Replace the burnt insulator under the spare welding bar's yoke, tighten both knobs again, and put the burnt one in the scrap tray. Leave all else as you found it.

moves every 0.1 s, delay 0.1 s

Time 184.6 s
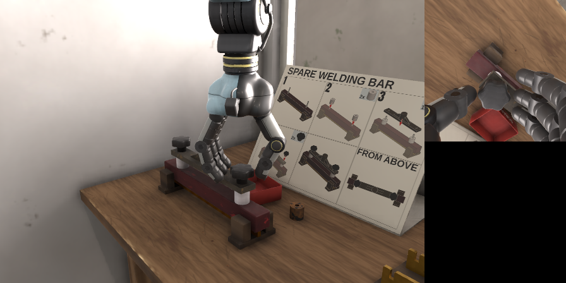C519 R510574418500600500404500527052t500462676i530536678m500537678r470536678e470428341

R501500499500504500500t500504500i500496500m500496500r500496500
R501501500500507500500t500507500i500493500m500492500r500493500
R501500500500508500500t500510500i500490500m500490500r500490500
R501500500500507500500t500512500i500489500m500488500r500489500
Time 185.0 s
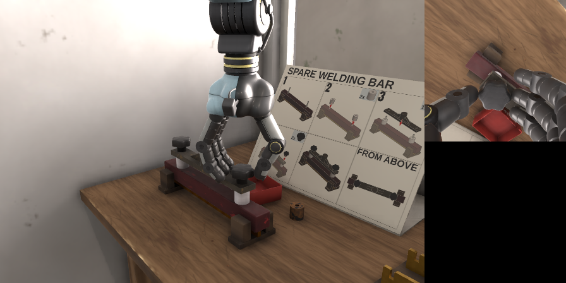C519 R510574418500600500406500534040t500467676i530531678m500530678r470531678e469428341

R500500500500505500500t500502500i500499500m500498500r500499500
R500500500500506500500t500510497i500497499m500494498r500497499
R500500500500522500500t500520492i500493497m500488495r500493497
R500500500500540500500t500526489i500489496m500485494r500489496
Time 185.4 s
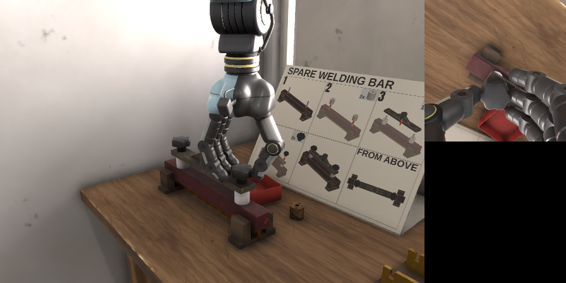C519 R511574418500600500413500550034t500472675i530525677m500530679r470525677e468428343

R499500501500550500500t500523491m500483495
R498499501500552500500t500524490i500492498m500479494r500492498
R499498502500552500500t500523491m500478494
R499498502500552499500
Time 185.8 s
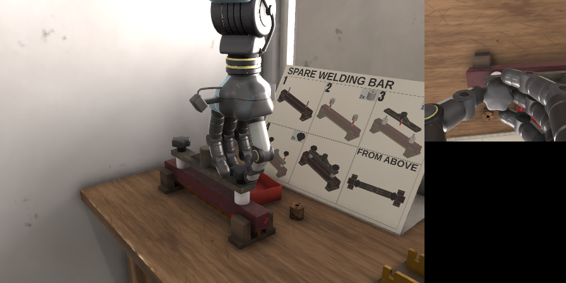C519 R511574417499600500461500592033t500474674i530515674m500531678r470515674e462427347

R500498503499553499500t500523491i500498500m500477494
R500499503499553500500r500499500
R500499503500549500500t500524491
R501499503500541499500
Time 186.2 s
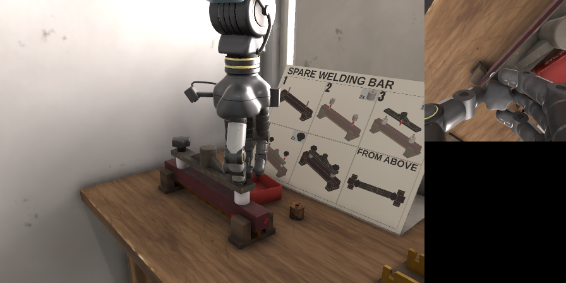C519 R510574417499600500535500594033t500474675i530512674m500530678r470512673e454427354

R501499503499533499500
R502499503499529500500
R502499503500528500500
R503499503500529500500
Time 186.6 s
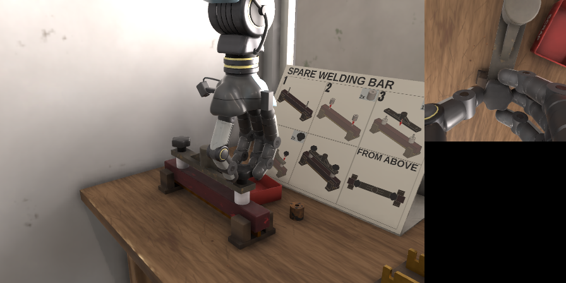C519 R510574418499600500578501563033t500474675i530512674m500530678r470512673e447428359

R503499502500529499500
R503499502500528499500
R503499501500528500500
R503499501500529500500
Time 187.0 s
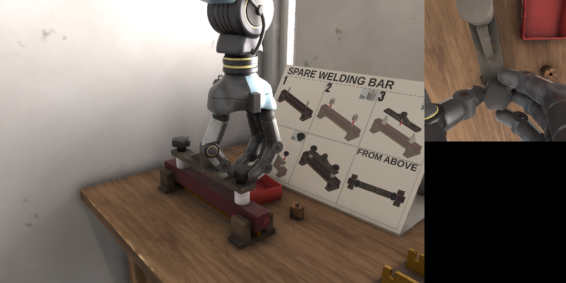C519 R509574418500600500597500526033t500474675i530512674m500530679r470512673e442429362

R503499501500529500500
R503499501500529500500
R504499501500529500500e488507511
R504499500500529500500
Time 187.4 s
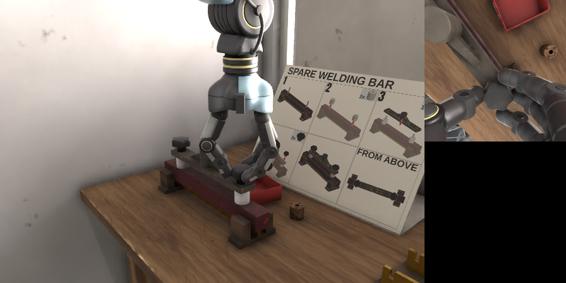C519 R509574418499600500599501489033t500474675i530512674m500530679r470512673e439430365

R504499500500528500500
R504499500500528500500
R504499500500529500500
R504499499500529500500
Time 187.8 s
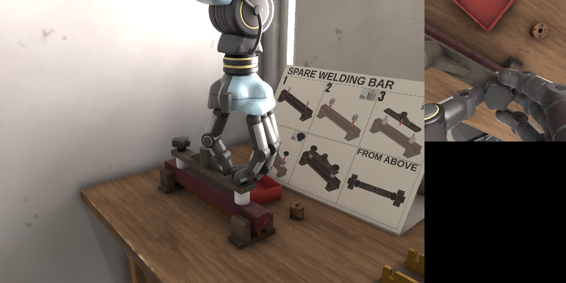C519 R509574419500600500584500445033t500474675i530512674m500531679r470512673e433434370

R504499499500529500500
R503499498500529500500
R503499498500529500500
R503499498500529500500
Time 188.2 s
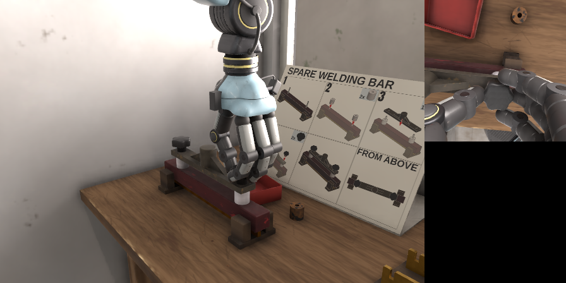C519 R510574419500600500554500416033t500474675i530512674m500531679r470512673e428436373

R503499497500529500500
R502499497500529500500
R502499497500529500500
R502499496500530500500
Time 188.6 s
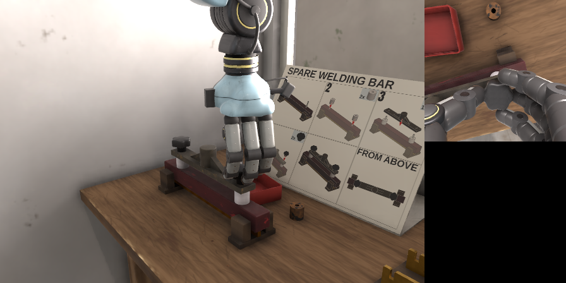C519 R510574419500600500522500402033t500474675i530512674m500531679r470512673e425438376

R501499496500528500500
R501499497500521500500m500476492
R502499497500515500500
R500499499500496500500
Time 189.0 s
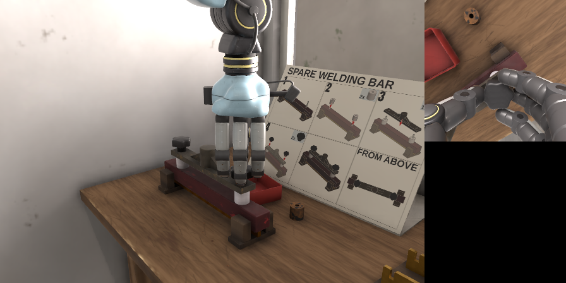C519 R510574419500600500489500401033t500474675i530512674m500531679r470512673e422441378

hold
hold
Rt500524490i500497499m500472491r500498500
hold
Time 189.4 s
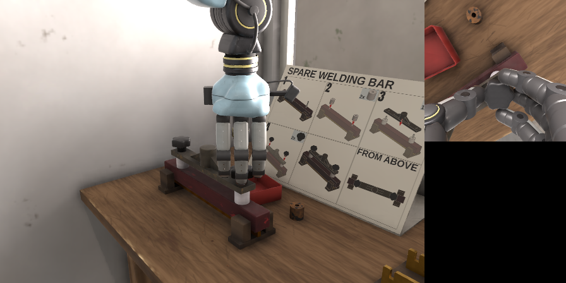C519 R510574419500600500494500400033t500475675i530512674m500532679r470512673e422441378

Rt500515495i500498500m500483496r500499500
Rt500503499i500501500m500497499r500501500
Rt500499500m500501500r500502500
Ri500502500r500502500
R501499499t500500499i500502500m500501500r500502500
Rt500500499i500502500m500501500r500502500
Rt500497499i500505500m500504499r500505500
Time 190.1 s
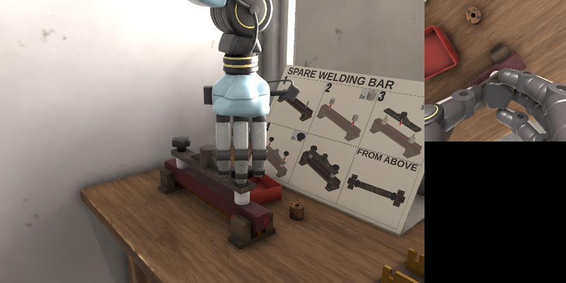C519 R510574419500600500494500400038t500472676i530513674m500533679r470513674e423441378

R500500499t500492500i500514502m500506499r500514502
R500496499t500490500i500516503m500504499r500516503
R500486500t500494501i500514504m500501500r500514504
R502477500m500498500r500509503
